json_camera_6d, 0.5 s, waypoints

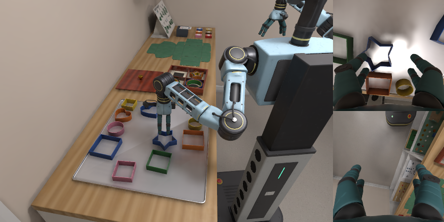R 641 -473 1265, 1 78 63, -100 6 -6, 112, tips 19 -66 131, 19 66 131, -19 66 131, -19 -66 131. L -11 58 968, 0 78 63, 1 -63 78, 91, tips 18 54 131, 19 -53 132, -19 -54 131, -19 54 131. Base. Camera 1589, 0 -78 -63
{"right": {"position": [0.641, -0.473, 1.265], "rotation": [0.086, 0.623, -0.777, -0.996, 0.058, -0.064], "gripper": 0.112, "thumb": [0.019, -0.066, 0.131], "index": [0.019, 0.066, 0.131], "middle": [-0.019, 0.066, 0.131], "ring": [-0.019, -0.066, 0.131]}, "left": {"position": [-0.011, 0.058, 0.968], "rotation": [-1.000, -0.007, 0.002, 0.006, -0.628, 0.778], "gripper": 0.091, "thumb": [0.018, 0.054, 0.131], "index": [0.019, -0.053, 0.132], "middle": [-0.019, -0.054, 0.131], "ring": [-0.019, 0.054, 0.131]}, "base": [0.000, 0.000, 0.000]}

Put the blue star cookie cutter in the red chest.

{"right": {"position": [0.641, -0.473, 1.265], "rotation": [0.086, 0.624, -0.777, -0.996, 0.059, -0.063], "gripper": 0.112, "thumb": [0.019, -0.066, 0.131], "index": [0.019, 0.066, 0.131], "middle": [-0.019, 0.066, 0.131], "ring": [-0.019, -0.066, 0.131]}, "left": {"position": [-0.009, 0.100, 0.959], "rotation": [-0.999, -0.023, 0.033, 0.040, -0.624, 0.780], "gripper": 0.091, "thumb": [0.018, 0.054, 0.131], "index": [0.019, -0.054, 0.131], "middle": [-0.019, -0.054, 0.131], "ring": [-0.019, 0.054, 0.131]}, "base": [0.000, 0.000, 0.000]}
